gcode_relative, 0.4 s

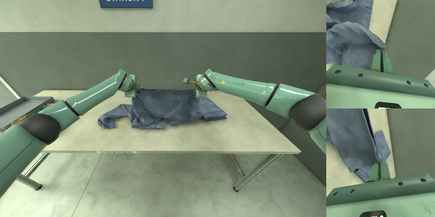R 742 -193 1084, 79 -1 -62, 62 0 79, 4. L 745 166 1083, 80 -2 -61, 61 -1 80, 4. Base. Head 0 37. Camera 152 0 1391, 80 0 -60, 0 -100 0

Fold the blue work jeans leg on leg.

T1 G91 G1 X-11.9 Y0.7 Z-13.2 A0.0 B1.6 C0.1 S0.0
T2 G91 G1 X-13.1 Y-0.9 Z-13.1 A0.2 B1.6 C0.1 S0.0
